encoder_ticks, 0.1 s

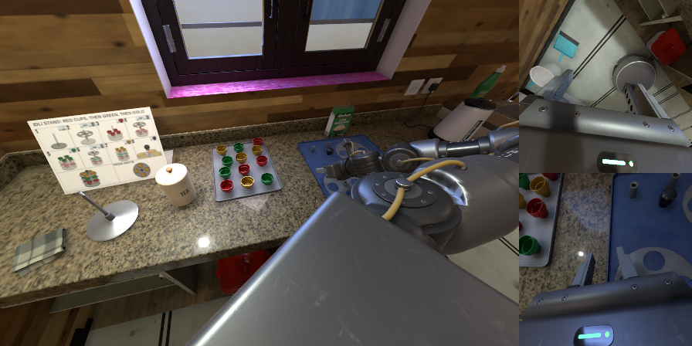R joints 73 119 -114 133 -8 -30 -86, 294 -595 87, 66 -22 -72, -32 -95 0, 40. L joints -9 125 8 133 -63 23 144, 337 459 241, 0 0 -100, 0 -100 0, 110. Torso joints 730. Base. Head -43 47. Camera 108 -55 602, 50 -47 -73, -68 -73 0
2879,3398,753,3557,1961,1702,1074,40,1947,3469,2141,3561,1327,2308,3684,110,730,0,0,2048,1558,2582

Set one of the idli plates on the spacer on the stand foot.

2894,3456,695,3518,1997,1729,1069,40,1949,3470,2142,3561,1327,2310,3685,110,730,0,0,2048,1559,2582
